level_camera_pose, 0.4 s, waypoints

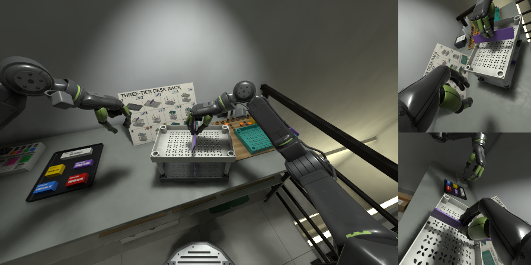R -16 346 378, -31 95 -5, -95 -30 8, 0, tips 15 39 125, 24 53 126, 7 54 125, -11 43 56, -22 42 51. L -270 297 346, 0 100 0, -64 0 -76, 23, tips 15 -28 125, 24 -66 126, 6 -66 125, -10 -40 66, -21 -39 60. Base. Head 0 43. Camera 594, 0 68 73, 100 0 0
R496587345469595495405470508000t500500500i500500500m500500500r500500500l500500500 L432574337500600500436500424023t500500500i500500500m500500500r500500500l500500500 B500500500 E500500

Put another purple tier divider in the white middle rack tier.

R496588345469595494405469508000t502510497i499495498m500496498 Lt500501500 E501500
